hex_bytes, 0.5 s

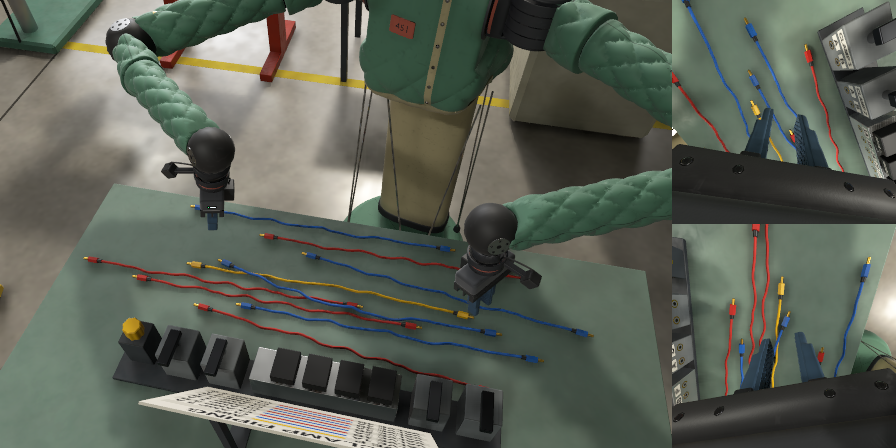R -269 949 741, -16 99 -2, -14 0 99, 27. L 281 941 526, 10 99 -13, -78 0 -63, 26. Base. Camera 1991, 0 79 61, 100 0 0

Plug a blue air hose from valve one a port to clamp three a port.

6E477DAF373D8B1BFEC1478965BB438F08A0383C26800800800
